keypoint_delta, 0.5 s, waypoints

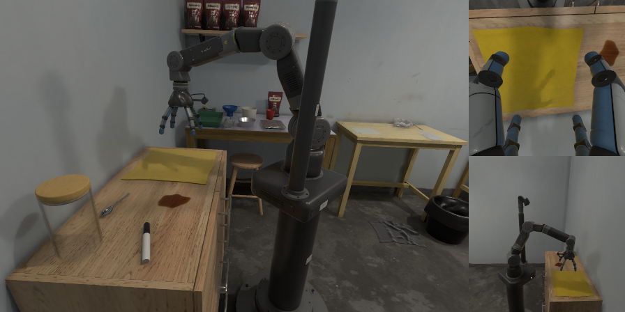R -200 284 922, 0 99 -10, -77 -6 -64, 150, tips 0 -86 147, 86 0 147, 0 86 147, -86 0 147. Camera 1258, 2 39 92, 100 -4 0

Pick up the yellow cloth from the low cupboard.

R463586514496491529503513519i500500500r500500500
